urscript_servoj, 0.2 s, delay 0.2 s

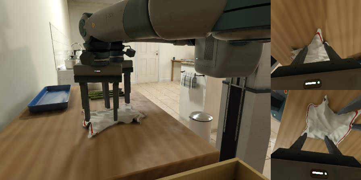R joints 93 0 -97 88 -87 83 -33, 548 128 31, -1 0 -100, 86 51 0, 80. L joints 87 50 -89 106 90 -84 -37, 597 265 34, 2 -11 -99, 100 -3 3, 75. Torso joints 677. Base. Camera 539 742 235, -10 -96 -24, -99 11 -2
servoj([1.6226, 0.0028, -1.6899, 1.5406, -1.5137, 1.4479, -0.5768]) # right
rq_move(95) # right
servoj([1.5198, 0.8797, -1.5472, 1.8456, 1.5735, -1.4613, -0.6390]) # left
rq_move(106) # left
set_torso([0.677])
set_base([0.000, 0.000, 0.0000])

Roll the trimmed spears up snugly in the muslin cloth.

servoj([1.6129, -0.0388, -1.6994, 1.4231, -1.5088, 1.4514, -0.3812]) # right
rq_move(109) # right
servoj([1.4795, 0.9650, -1.5225, 1.9943, 1.5416, -1.3869, -0.2368]) # left
rq_move(122) # left
